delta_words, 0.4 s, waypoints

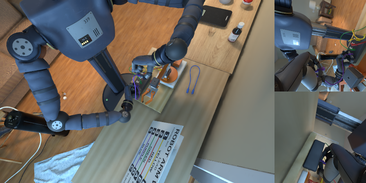R -116 801 368, 74 27 62, -63 -8 78, 0, tips 14 36 106, 18 56 109, 6 45 63, -10 43 56, -22 41 51. L -87 574 307, -44 78 -45, 73 2 -68, 0, tips 17 -35 106, 19 -55 108, 6 -45 63, -10 -43 56, -22 -42 51. Base. Camera 869, -15 91 38, 99 16 0

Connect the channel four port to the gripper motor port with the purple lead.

R down 10 near 2 tipnear 1 tipleft 1t505517490i504482487r501499500l501499501 L right 1 near 1 tipaway 0t502485492i503515490m500501501r500500500l500500500 B500500500
